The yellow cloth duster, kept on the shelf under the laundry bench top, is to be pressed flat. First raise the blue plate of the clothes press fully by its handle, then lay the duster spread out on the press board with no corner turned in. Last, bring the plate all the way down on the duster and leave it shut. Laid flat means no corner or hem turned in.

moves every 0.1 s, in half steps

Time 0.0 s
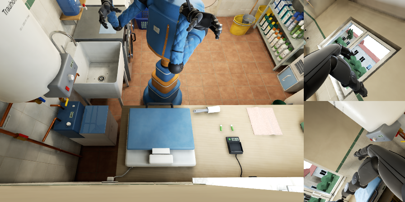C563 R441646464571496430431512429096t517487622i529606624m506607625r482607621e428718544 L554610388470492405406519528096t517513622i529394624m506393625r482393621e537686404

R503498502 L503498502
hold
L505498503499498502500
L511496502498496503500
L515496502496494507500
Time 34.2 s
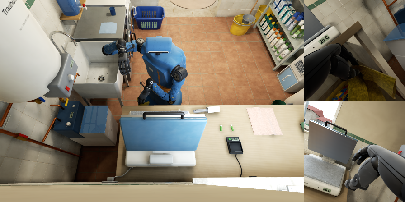C563 R457725424526574438490438422062t517508623i527586625m506586624r484586621e401756510 L473832413481588457537547580000t517462623i524443625m506456568r487458560e550848431

Lt501491497i499511496m500500497r500499498
Lt501492498i499509497r500499497
Lt501494498i500507498m500499498
Lt501495498i500506498m500499500r500501500
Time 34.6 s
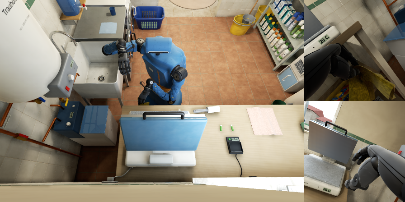C563 R457725424526574438490438422062t517508623i527586625m506586624r484586621e401756510 L473832413481588457537547580000t517462624i524444625m506456565r486458557e550848431

Lt501496499i500505499m500500501r500501502
R503496502 L502494501t501496499i500504499m500501503r500501503
R505488503499500502500e501488510 L502486501t500497499i500503499m500501503r500500503e499490497
R505474503e505472515 L502474501499500502500m500500504r500500503e503476499
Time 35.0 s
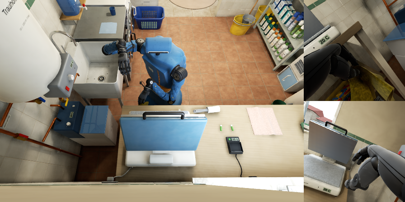C563 R457724424526574438491438422062t517508623i527586625m506586624r484586621e401755510 L473831413481588457537547580000t517463624i524444625m506456568r487459560e549847431

R506462506e508464517 L502462504t500497499m500500503e506464502
R504454505e511458516 L502456504i500502499m500500503r500501502e503456502
R503446502e513454513 L502446501m500500502r500501502e499452502
R502448501e513454513 L502446501m500500502e499452502
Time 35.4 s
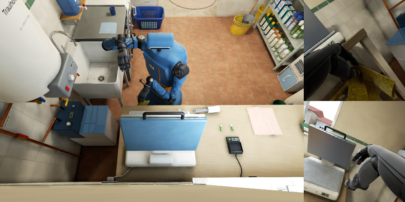C563 R458714425525574437491437423062t517508623i527586625m506586624r484586621e403744514 L473821413480588457536548580000t516463624i524443625m506456571r487459563e550838431

R502454501e511458512 L502452501r500500502e503454502
R502454501e511460512 L502454501i500503499r500500501e505454503
R502454501e511460512 L502454501t501496499i500504499e506454502
R502456501e510460511 L502456501m500500499r500500499e506454502
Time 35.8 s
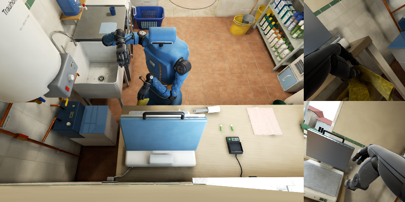C563 R458704425525574438491437422062t517508623i527586625m506586624r484586621e406734517 L473811413480588457537547580000t516463624i524443625m506456572r487460565e550827432

R502458501e510462511 L502458501e506454502
R502458501e511462509 L500456500e506454502
R502458501e511462509 L500458500e506454502
R502458501e509462508 L502460501i500503499e508456503
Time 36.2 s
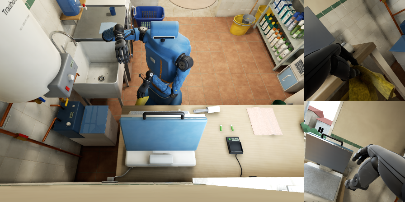C563 R458695425525574438491438422062t517508623i527586625m506586624r484586621e408725519 L473802413480588457537547580000t517463624i524444625m506456572r487460564e552817433

R500458500e509462508 L502458501t501497499e506456502
R500458500e509462508 L502458501e506456502
R500458500e509462508 L502458501t500497500m500500501r500500501e505456503
R500460500e509462508 L502458501e505456503
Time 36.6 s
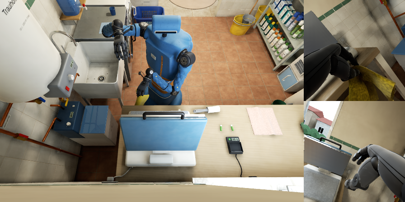C563 R457686425525574438491438422062t517508623i527586625m506586624r484586621e410716521 L473793413480588457537547580000t517463624i524444625m506456572r487460564e553807434

R501464498e507464507 L502462501e506456502
R501470498e506468509 L502470501t501498499i500502499e511458502
R500482500e503480507 L500482500m500500501e509470501
Le504486500
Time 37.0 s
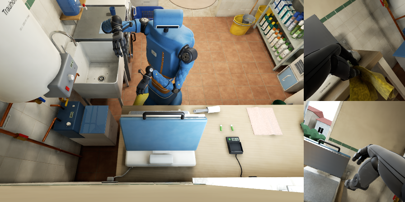C563 R457680424525574438491437422062t517508623i527586625m506586624r484586621e411708523 L473787413480588457536547580000t516463624i524444625m506456573r487460565e555798434

Lr500500501
Lt501496499i500504499
R503494502500500500500 Lt501495499i500505499m500500499r500500499
Lt501494499m500500497r500500497
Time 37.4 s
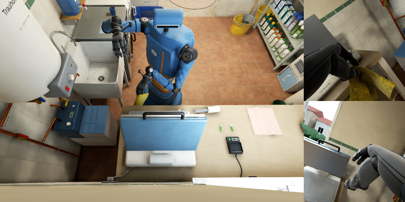C563 R457680424526574438491438422062t517508623i527586625m506586624r484586621e411709523 L473787413480588457537547580000t516463624i524444625m506456573r487460565e555798434

Lt501495499
hold
Lt501496499i500503499
hold
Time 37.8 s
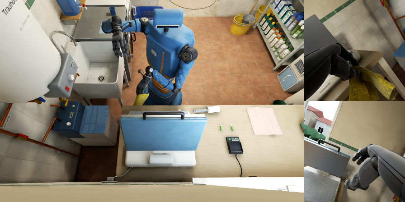C563 R457680424526574438491438422062t517508623i527586625m506586624r484586621e411708523 L473787413480588457536547580000t516463624i524444625m506456570r487460562e555798434

Lt501497499m500500501r500500501
Li500502499
Lm500500502r500500502
hold
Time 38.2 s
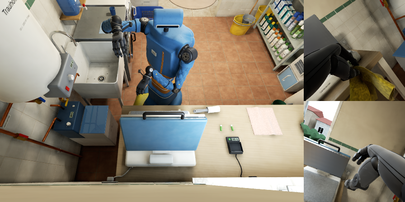C563 R457680424526574438491438422062t517508623i527586625m506586624r484586621e411708523 L473787413480588457537547580000t516463624i524444625m506456572r487460564e555798434

hold
Lm500500501
Lr500500501
hold
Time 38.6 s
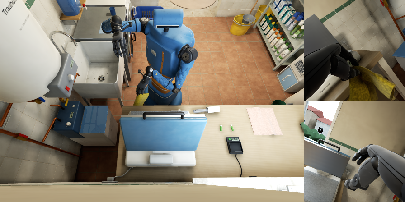C563 R457680424526574438491438422062t517508623i527586625m506586624r484586621e411708523 L473787413480588457537547580000t516463624i524444625m506456573r487460565e555798434

hold
hold
hold
hold
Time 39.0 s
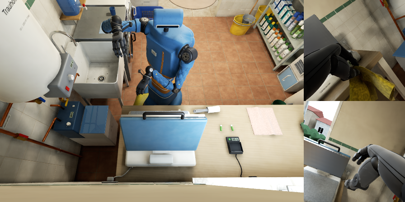C563 R457680424526574438491438422062t517508623i527586625m506586624r484586621e411708523 L473787413480588457537547580000t516463624i524444625m506456573r487460565e555798434

hold
hold
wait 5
L502496501
L499492497500502500500m500500501
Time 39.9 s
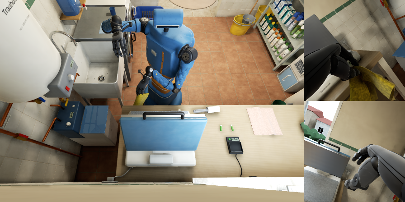C563 R457680424526574438491438422062t517508623i527586625m506586624r484586621e411708523 L473787413480588457537547580000t516463624i524444625m506456573r487460565e555798434

L497486493500504500500e494490480
L493480488500504500500e491482466
L489474484502506501500e488476455
L487466480503508502500e489468446
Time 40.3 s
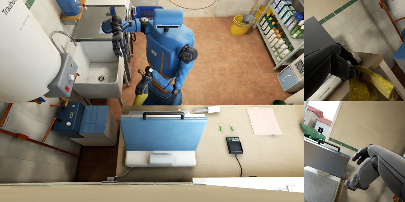C563 R457680424526574438491438422062t517508623i527586625m506586624r484586621e411708523 L471783410478588458539547579000t517463624i524444625m506456574r487460565e553795428

L488460474502510504500t500498500e491460435
L490452470502510504500e493450429
L493446467502510504500e496440424
L496436465502508504500e500428422
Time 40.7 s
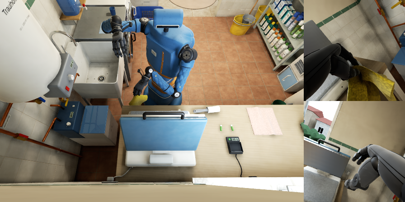C563 R457680424526574438491438422062t517508623i527586625m506586624r484586621e411708523 L468774403473588461544547577000t516463624i524444625m506456574r487460565e552784412

L502432463502508504500e507420422
R503498502 L510428461502506504500e515412424
L519426460503504502500e523408430
L525424461505502503500e533404438
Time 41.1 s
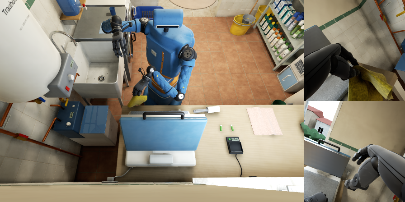C563 R457680424526574438491438422062t517508623i527586625m506586624r484586621e411708523 L469759394470588464546546576000t516463624i524444625m506456574r487460565e555765396

L533424464504498505500e538406448
L539424468502496504500e541410458
L542428472502496504500e545414467
L543434477503494502500e544422476
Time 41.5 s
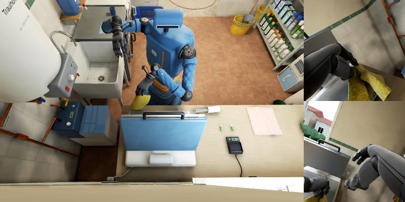C563 R457680424526574438491438422062t517508623i527586625m506586624r484586621e411708523 L477743387468588465543546578000t516463624i524444625m506456574r487460565e565744386

L544442483503494502500e540432485
L541448488502494504500e540442490
L536456492502494504500e535454494
L530464493502494501500e525464497
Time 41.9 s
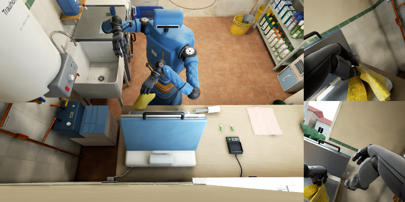C563 R457680424526574438491438422062t517508623i527586625m506586624r484586621e411708523 L486732383467588466538545581000t516463624i524444625m506456574r487460565e574731383

L524472496e520474498
L516482501500498500500e515486498
L509490501e507492500
hold
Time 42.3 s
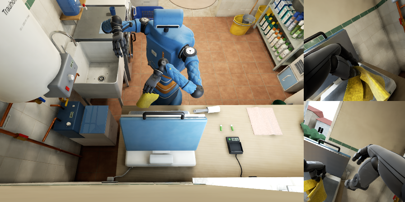C563 R457680424526574438491438422062t517508623i527586625m506586624r484586621e411708523 L490728382468588466536545582000t516463624i524444625m506456574r487460565e577727383

hold
hold
hold
hold
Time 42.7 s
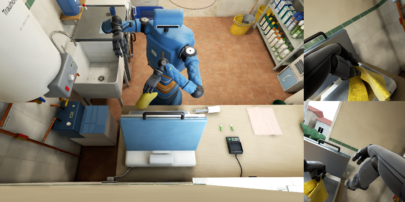C563 R457680424526574438491438422062t517508623i527586625m506586624r484586621e411708523 L490728382468588466536545582000t516463624i524444625m506456574r487460565e577727383

L501496506
hold
hold
hold
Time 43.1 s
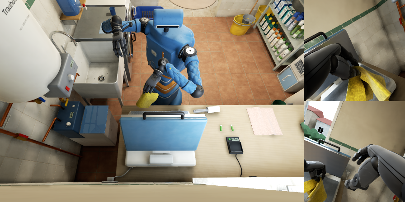C563 R457680424526574438491438422062t517508623i527586625m506586624r484586621e411708523 L490728383468588466536545582000t516463624i524444625m506456574r487460565e577727383

hold
hold
L501498503
hold
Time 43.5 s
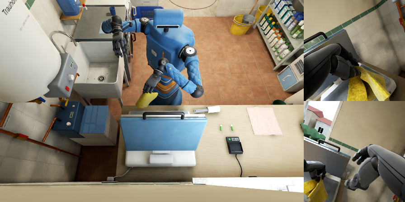C563 R457680424526574438491438422062t517508623i527586625m506586624r484586621e411708523 L490728383468588466536545582000t516463624i524444625m506456574r487460565e577727383

R503500499501500498500 L503498499
R509516487504500493500 L515498488501498503500
R514534471509500487500 L530500472500494504500
R520550454515502481500 L545502455498490506500
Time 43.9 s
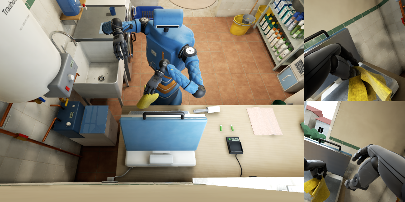C563 R459684421530575440487441420062t517508623i527586625m506586624r484586621e412710520 L493728379467588465534545582000t516463624i524444625m506456574r487460565e582728384

R525562442518502476500 L552500445497490508500
R526568436519500474500 L553500446497490508500
R526570436519500474500 L547502452498492506500t501498499
R525570438519502474500 L535500463498494506500
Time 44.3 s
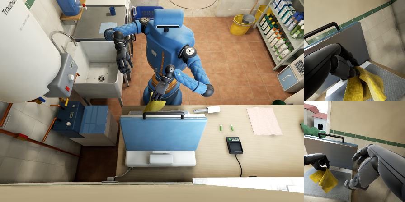C563 R465699407544576452477457412062t517508623i527586625m506586624r484586621e417716509 L504729367465585461525548584000t516463624i524444625m506456574r487460565e597729387

R525570438519502474500 L524498477500494504500
R525570438519502474500 L513496491
R524570440517502473500 Li500502500
R525566442517502473500
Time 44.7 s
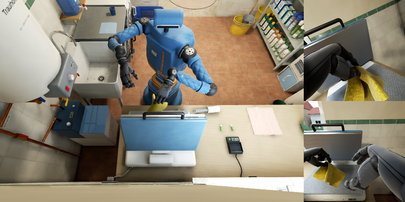C563 R471716392559572462469477408062t517508623i527586625m506586624r484586621e425723498 L507729363465585460522549585000t516463624i524444625m506456574r487460565e602729388

R522562447517502477500
R517546461512502484500
R512528477506502490500
R505510492
